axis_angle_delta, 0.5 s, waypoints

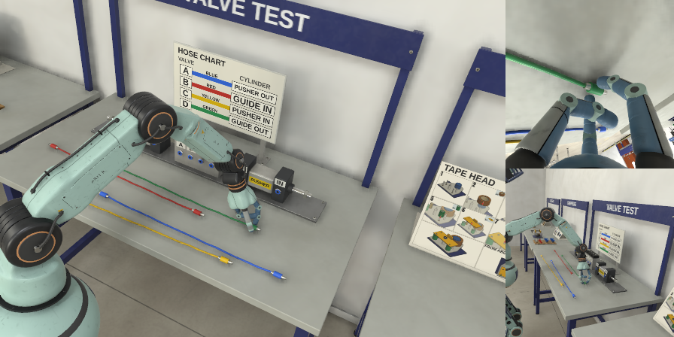R 536 -308 15, 4 -37 -93, 11 -92 37, 30, tips 0 28 102, 18 10 147, -18 10 147. Base. Camera -435 -690 1032, 74 30 -60, 45 -89 11

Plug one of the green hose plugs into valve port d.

position: 0.0 0.0 -0.4; gripper: 2.9; thumb: 0.0 0.0 0.0; index: -0.4 -0.2 0.0; middle: 0.5 -0.2 0.0
base: 0.0 0.0 0.0
